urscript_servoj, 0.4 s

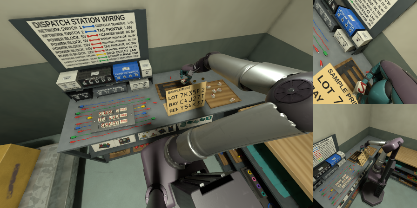R joints 105 25 77 108 6 36 -57, 447 -213 294, 6 -6 -100, 96 29 4, 13, tips 15 26 124, 15 63 125, 7 45 63, -10 43 56, -22 42 51. Torso joints 758. Base. Camera 8 130 772, 54 -18 -82, -32 -95 0
servoj([1.8248, 0.4359, 1.3359, 1.8933, 0.0994, 0.6369, -1.0019])
rq_move(221)
set_thumb([0.015, 0.026, 0.124])
set_index([0.015, 0.063, 0.125])
set_middle([0.007, 0.045, 0.063])
set_ring([-0.010, 0.043, 0.056])
set_little([-0.022, 0.042, 0.051])
set_torso([0.758])
set_base([0.000, 0.000, 0.0000])

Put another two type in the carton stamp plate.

servoj([1.5883, 0.6261, 1.5155, 1.9017, 0.0213, 0.8537, -1.2893])
rq_move(255)
set_thumb([0.016, 0.044, 0.119])
set_index([0.018, 0.046, 0.120])
set_ring([-0.011, 0.043, 0.056])
set_little([-0.021, 0.041, 0.052])
set_base([0.000, 0.000, -0.0001])
